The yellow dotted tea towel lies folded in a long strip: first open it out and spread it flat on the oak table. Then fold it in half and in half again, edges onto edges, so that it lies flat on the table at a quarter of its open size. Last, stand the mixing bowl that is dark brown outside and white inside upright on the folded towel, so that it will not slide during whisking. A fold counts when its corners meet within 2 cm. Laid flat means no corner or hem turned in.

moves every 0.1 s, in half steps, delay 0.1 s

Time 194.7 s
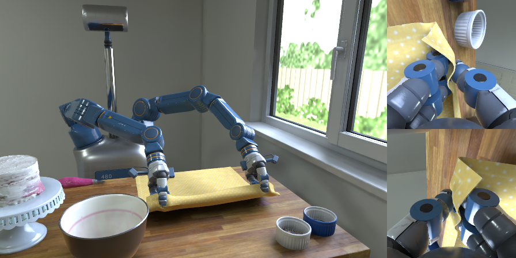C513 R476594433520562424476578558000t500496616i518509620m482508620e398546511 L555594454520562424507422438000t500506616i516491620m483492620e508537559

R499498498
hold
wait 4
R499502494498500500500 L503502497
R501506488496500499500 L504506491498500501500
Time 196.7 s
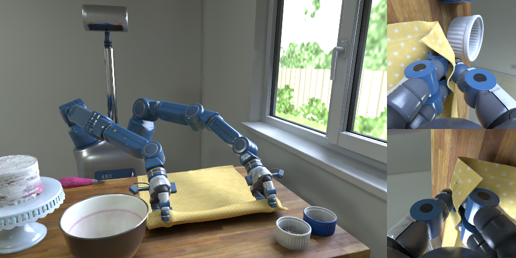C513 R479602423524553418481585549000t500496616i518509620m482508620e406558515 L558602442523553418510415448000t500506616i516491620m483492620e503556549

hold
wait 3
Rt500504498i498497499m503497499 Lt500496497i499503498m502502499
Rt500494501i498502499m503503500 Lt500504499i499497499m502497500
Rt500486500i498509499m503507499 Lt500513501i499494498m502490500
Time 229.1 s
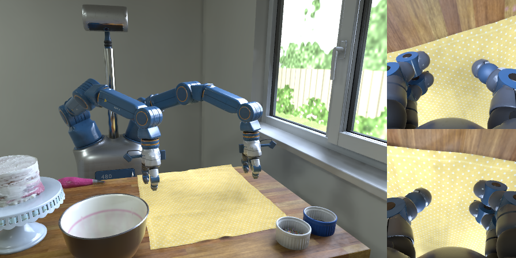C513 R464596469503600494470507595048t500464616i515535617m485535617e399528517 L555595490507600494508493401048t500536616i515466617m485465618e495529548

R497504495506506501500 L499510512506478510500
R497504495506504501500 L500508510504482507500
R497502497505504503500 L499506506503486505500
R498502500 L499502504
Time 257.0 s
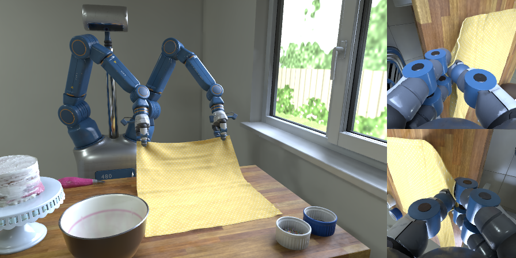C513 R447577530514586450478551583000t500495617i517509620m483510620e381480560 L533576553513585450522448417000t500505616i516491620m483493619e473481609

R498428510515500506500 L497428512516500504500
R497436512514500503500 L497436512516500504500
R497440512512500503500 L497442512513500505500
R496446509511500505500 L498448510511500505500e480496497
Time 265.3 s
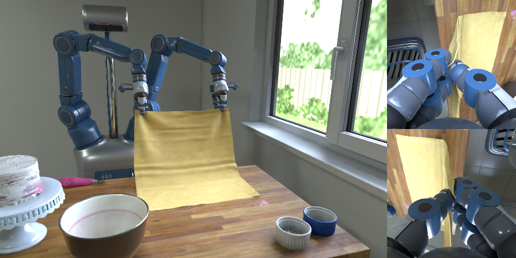C513 R446546534508595471475530592000t500495616i517509620m483510620e367478559 L532546558508595471525470408000t500505616i516491620m483493619e462477611

R505512468508500502500 L507512469509500504500
R506514464510500502500 L506514466510500502500
R507516463512500503500 L507514463510500502500
R508518457514500503500 L508516455512500503500
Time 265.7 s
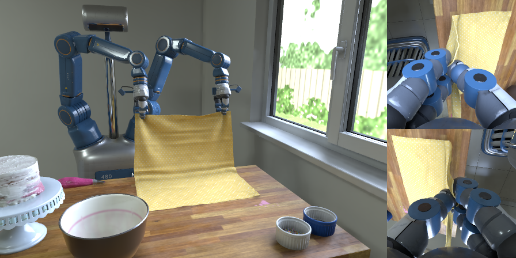C513 R447549527506597477475523594000t500495616i517509620m483510620e370480554 L533549551506597477525477406000t500505616i516491620m483493619e469479608

R509518451514500503500 L509518451516500504500
R513518445516500504500 L510520447518500504500
R513520444518500504500 L511520443518500504500
R512524439519500505500 L512524439518500504500
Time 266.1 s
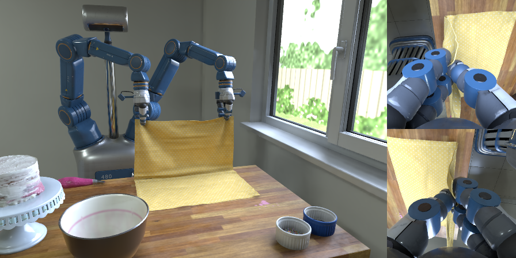C513 R449553517503599488474512596000t500495616i517509620m483510620e375484546 L535553540503599488526488404000t500505616i516491620m483493619e481484601

R513530435519500505500 L515530436519500505500
R515534434519500505500 L515534434521500505500
R515536434521500505500 L515536434521500505500
R515540438519500506500 L515540436519500505500
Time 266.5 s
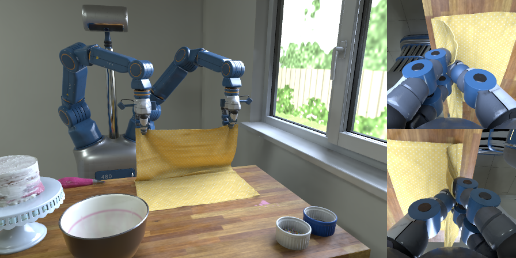C513 R452559503500600503474497597000t500495616i517509620m483510620e383494534 L538559526499600503526503403000t500505616i516491620m483493619e494495587

R514546440515500506500 L513546437516500504500
R513550444512500503500 L511550443512500503500
R511554445510500502500 L510552447510500502500
R512554449 L512554449
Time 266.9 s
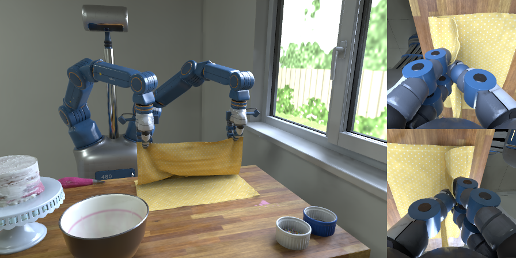C513 R456569489496599516475483595000t500495616i517509620m483510620e394511524 L542569513496599516526516405000t500505616i517491620m483493619e500511568

R511554453 L511556451
R512552458494500499500 L512554458496500499500
R511550461492500498500 L509550461492502498500
R508546465490500498500 L508544465491502496500
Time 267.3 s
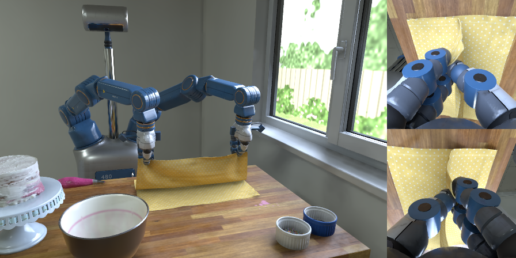C513 R458581478496598518475482595000t500495616i517509620m483510620e401526519 L544581502495598517526518405000t500505616i517491620m483493619e501527555

R508544467491500496500 L510542467491500496500
R507538471491500496500 L509538471491500496500
R508536473490502498500 L506536473491500496500
R507532477490500498500 L505532477490500498500
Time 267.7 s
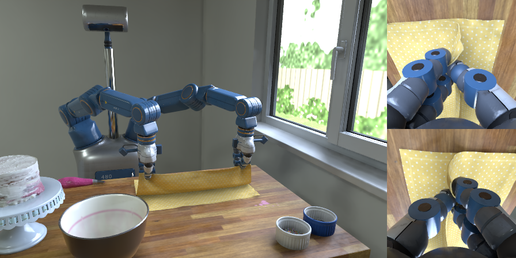C513 R460591471498599511474488596000t500495616i517509620m483510620e404535518 L546591495498599511525511404000t500505616i517491620m483493619e500535550

R506528481493500496500 L505530481490500498500
R504524482493500496500 L506524483493500496500
R504520484492500498500 L503520486495500497500
R503516488494500499500 L503516488494500499500
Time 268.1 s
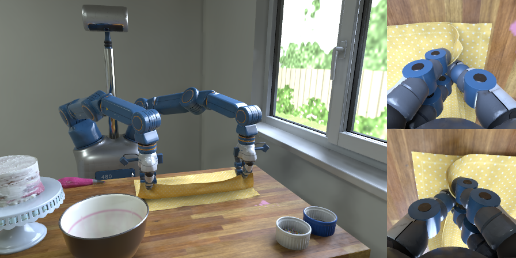C513 R461597466500600506474495597000t500495616i517509620m483510620e406539517 L547597490500600505525505403000t500505616i517491620m483493619e500539549

R504514493 L504512493494500499500
R501506496498500500500 L501506496
hold
R500498500 L500498500
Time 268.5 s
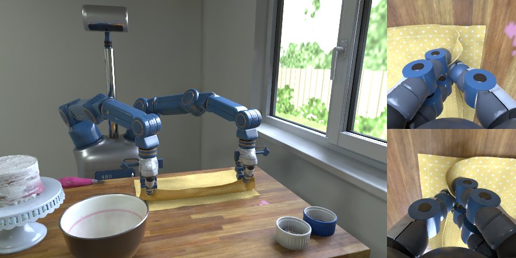C513 R462601464500600503474497597000t500495616i517509620m483510620e406542517 L548600488501600501525501403000t500505616i517491620m483493619e501540549

hold
hold
hold
hold
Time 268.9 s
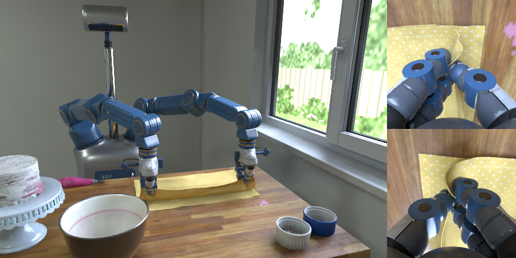C513 R462601464500600503474498597000t500495616i517509620m483510620e406542517 L548600488501600501525501403000t500505616i517491620m483493619e501540549

R500498502
R499498504
hold
hold
R500498500
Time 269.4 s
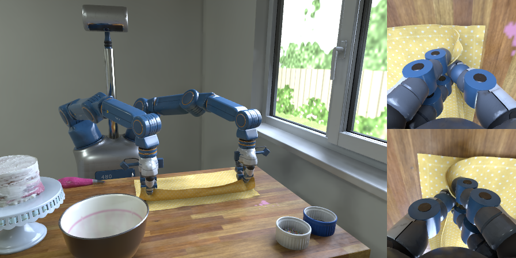C513 R462600465500600503474498597000t500495616i517509620m483510620e406541517 L548600488501600501525501403000t500505616i517491620m483493619e501540549

hold
hold
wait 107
R500496502 L500498502
R497486512502500500500 L495486511504500501500
